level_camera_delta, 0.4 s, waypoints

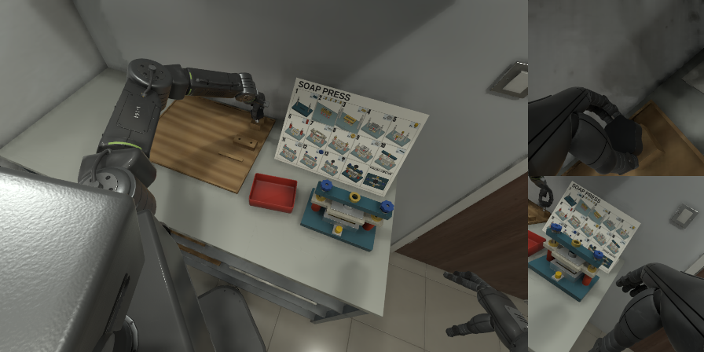R 375 503 53, -21 96 19, 31 -12 94, 81, tips 13 -10 103, 18 89 104, 3 90 105, -11 90 102, -24 88 86. L 2 666 739, 0 100 -1, -37 -1 -93, 45, tips 13 -9 105, 20 -66 105, 5 -68 105, -8 -34 51, -17 -33 46. Base. Camera 753, 3 83 55, 100 -4 0

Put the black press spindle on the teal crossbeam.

R500500500t500500500 L502458493501501500486t503469493i498517497m500515496r499500498l500500498 B500500500
